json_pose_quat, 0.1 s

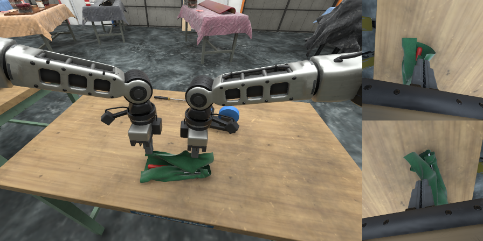R 404 -26 925, -6 0 -100, -100 5 6, 2. L 403 115 936, -7 0 -100, 100 -1 -7, 2. Base. Camera 123 4 1318, 73 3 -68, 5 -100 0
{"right": {"position": [0.404, -0.026, 0.925], "rotation": [0.019, 0.691, -0.723, -0.022], "gripper": 0.002}, "left": {"position": [0.403, 0.115, 0.936], "rotation": [0.023, -0.712, -0.702, 0.024], "gripper": 0.002}, "base": [0.000, 0.000, 0.000]}

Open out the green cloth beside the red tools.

{"right": {"position": [0.411, -0.028, 0.920], "rotation": [0.029, 0.690, -0.722, -0.031], "gripper": 0.000}, "left": {"position": [0.419, 0.115, 0.937], "rotation": [0.032, -0.732, -0.680, 0.027], "gripper": 0.003}}
